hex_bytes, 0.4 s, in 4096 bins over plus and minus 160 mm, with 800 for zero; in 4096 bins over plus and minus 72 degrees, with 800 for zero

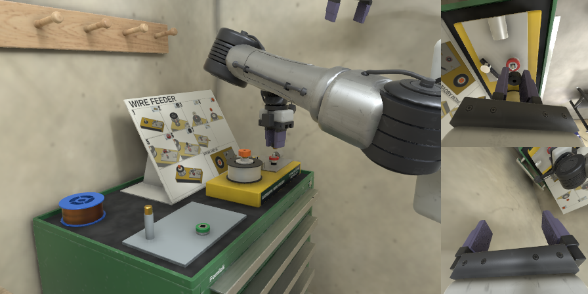R 362 -133 1039, -12 94 32, -93 1 -38, 94. L 166 233 1013, 0 100 0, 65 0 -76, 23. Base. Camera 351, 0 23 97, 100 1 0

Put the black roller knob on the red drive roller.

8008008008008008000008077F08097FB8007FEDA3800800800
